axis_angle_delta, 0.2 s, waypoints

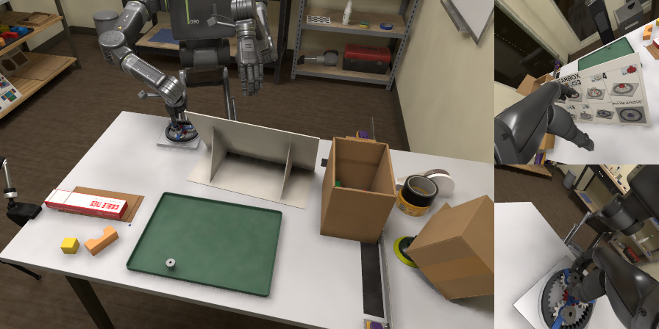R 446 -164 68, -1 0 -100, -100 3 1, 28, tips 15 25 124, 24 69 125, 6 68 125, -10 41 66, -21 39 59. L 621 83 305, 0 0 -100, -100 0 0, 96, tips 15 12 123, 21 -106 124, 4 -106 125, -13 -107 122, -28 -104 102. Base. Camera 1615 -94 871, -72 14 -67, 17 98 2

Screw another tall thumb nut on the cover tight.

right position: 0.1 0.0 0.0; rotation: 0.16 -0.64 -0.75 0.7; gripper: 2.1; thumb: 0.0 0.5 0.0; index: 0.0 -0.4 0.0; middle: 0.0 -0.4 0.0; ring: 0.0 0.0 0.0; little: 0.0 0.0 0.0
left position: 0.0 0.0 0.0; rotation: 0.05 0.99 0.11 0.1
base: 0.0 0.0 0.0
